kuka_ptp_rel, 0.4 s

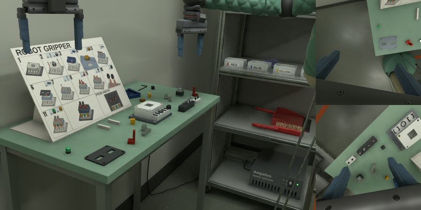R joints 77 26 -85 111 -101 94 -88, 650 55 1031, 0 0 -100, 11 99 0, 76. L joints 29 108 -41 122 98 -73 21, 494 636 1108, 0 0 -100, 0 -100 0, 110. Torso joints 775. Base. Camera -243 906 1224, 74 -59 -32, -61 -79 4

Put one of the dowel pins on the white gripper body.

R: PTP_REL {A1 -6.90, A2 0.11, A3 -1.51, A4 -2.64, A5 -7.62, A6 -3.38, A7 28.05}
R: GRIP(25.5)
L: PTP_REL {A1 0.01, A2 0.03, A3 -0.06, A4 0.00, A5 0.01, A6 0.07, A7 -0.03}
